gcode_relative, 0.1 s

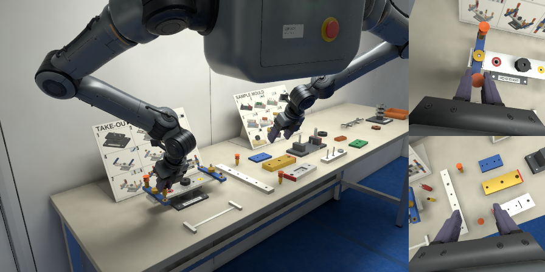R 341 -305 195, 53 0 -85, 0 -100 0, 66. L 313 186 125, 52 11 -85, 20 -98 0, 22. Base. Camera -585 478 618, 85 -42 -33, -45 -89 -3

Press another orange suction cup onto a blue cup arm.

T2 G91 G1 X-0.2 Y0.6 Z-2.4 A0.3 B-0.2 C0.0 S1.4
